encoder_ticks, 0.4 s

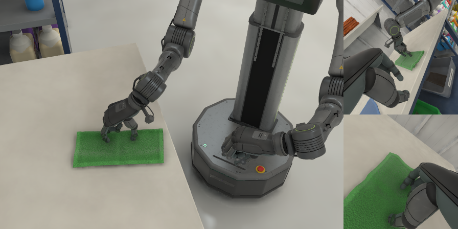R joints 42 0 68 -29 -91 62, 780 -246 23, 0 0 -100, 58 -82 0, 46, tips 18 12 148, 18 99 149, 7 52 88, -12 48 78, -26 46 71. L joints 45 18 68 73 -88 -75, 749 143 139, 18 -34 -92, 0 94 -34, 14, tips 18 -34 148, 18 -78 149, 8 -52 88, -12 -48 78, -25 -47 71. Torso joints 860. Camera 1467 323 1120, -59 -32 -74, -48 87 1
2524,2052,2818,1716,1014,2750,46,18,12,148,18,99,149,7,52,88,-12,48,78,-26,46,71,2556,2247,2820,2880,1043,1198,14,18,-34,148,18,-78,149,8,-52,88,-12,-48,78,-25,-47,71,860

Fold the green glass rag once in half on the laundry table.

2471,2069,2907,1794,1079,2571,46,18,12,148,18,99,149,7,52,88,-12,49,78,-25,46,71,2557,2247,2819,2880,1043,1197,14,17,-34,148,18,-78,149,8,-52,89,-12,-48,78,-25,-47,70,860
